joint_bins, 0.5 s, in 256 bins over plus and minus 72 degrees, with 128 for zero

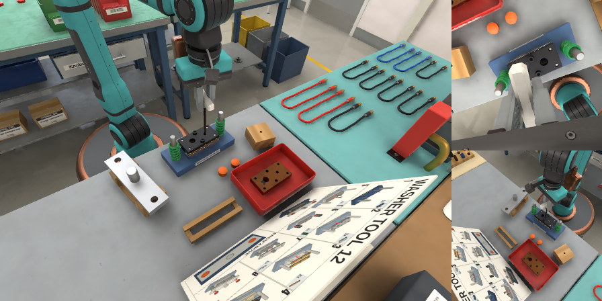R joints -19 -14 104 0 89 -156, 491 149 193, 1 0 -100, -9 -100 0, 15. Camera 892 -63 575, -51 37 -77, 52 85 6

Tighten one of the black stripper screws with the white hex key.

129 127 132 128 125 124 0
